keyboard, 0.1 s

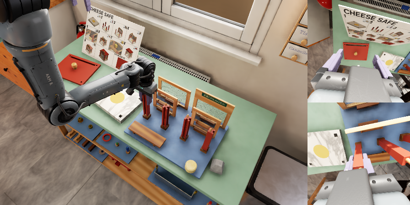R -38 827 667, 0 100 0, 82 0 -57, 28. L -393 637 1173, 0 100 0, 84 0 -55, 94. Base. Camera 978, 0 79 62, 100 0 0

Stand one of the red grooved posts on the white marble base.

R> r8 x28
